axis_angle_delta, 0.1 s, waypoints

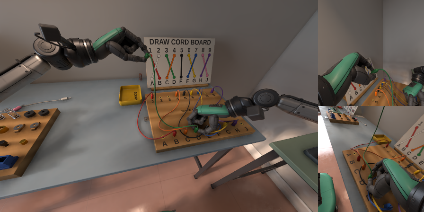R 411 -218 826, -19 29 -94, 76 65 5, 2, tips 18 34 107, 19 56 109, 6 45 62, -10 43 56, -22 41 51. L 564 -44 1052, -10 -88 -46, -61 42 -67, 1, tips 15 -36 124, 16 -58 125, 6 -45 63, -10 -43 56, -22 -42 50. Base. Camera 212 -18 1166, 71 -18 -68, -19 -98 6

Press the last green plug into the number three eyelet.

right position: -0.1 0.1 -0.5; rotation: -0.18 0.95 0.25 0.3; gripper: 0.0; thumb: 0.2 2.2 -1.4; index: 0.5 -2.2 -1.7; middle: 0.0 0.0 0.0; ring: 0.0 0.0 0.0; little: 0.1 0.0 0.0
left position: 0.1 0.0 0.0; rotation: 0.85 -0.06 0.53 0.5; thumb: 0.1 -1.1 -0.4; index: 0.2 1.0 -0.4; middle: 0.0 0.0 0.1; ring: 0.0 0.0 0.0; little: 0.0 0.0 0.0
base: 0.0 0.0 0.0
